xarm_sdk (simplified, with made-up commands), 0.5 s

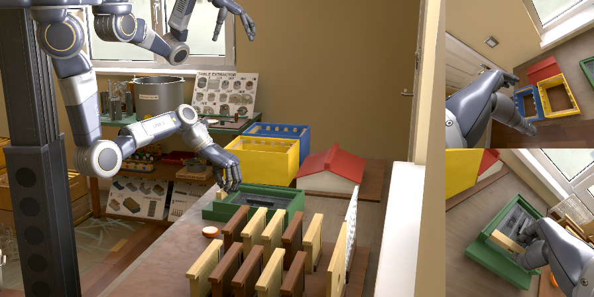R 432 26 71, 6 -2 -100, 98 -21 6, 9, tips 14 33 124, 21 57 126, 4 57 125, -12 57 122, -27 53 109. L 431 331 472, 0 0 -100, -100 0 0, 96, tips 15 12 123, 21 -106 124, 4 -106 125, -13 -107 122, -28 -104 102. Base. Camera 558 -1379 605, -9 95 -28, 100 9 -2
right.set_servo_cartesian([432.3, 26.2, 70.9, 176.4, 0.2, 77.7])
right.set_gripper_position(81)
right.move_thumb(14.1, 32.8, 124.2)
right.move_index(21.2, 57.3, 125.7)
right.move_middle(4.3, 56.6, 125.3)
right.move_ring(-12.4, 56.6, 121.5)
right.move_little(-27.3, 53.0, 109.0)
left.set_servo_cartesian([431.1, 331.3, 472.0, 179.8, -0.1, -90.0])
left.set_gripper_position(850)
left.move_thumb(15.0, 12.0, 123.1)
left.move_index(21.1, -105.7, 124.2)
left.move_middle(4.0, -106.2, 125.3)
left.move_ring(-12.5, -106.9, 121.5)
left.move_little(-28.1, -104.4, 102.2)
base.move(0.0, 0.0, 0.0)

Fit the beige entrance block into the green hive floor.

right.set_servo_cartesian([431.7, 25.6, 54.2, 176.5, 0.0, 77.6])
right.set_gripper_position(0)
right.move_thumb(16.0, 47.8, 120.2)
right.move_index(20.4, 47.4, 122.1)
right.move_middle(4.3, 54.2, 124.9)
right.move_ring(-12.5, 56.2, 122.1)
right.move_little(-27.7, 52.0, 108.4)
left.set_servo_cartesian([430.8, 331.2, 472.1, 179.9, -0.1, -90.0])
base.move(0.1, 0.1, 0.0)
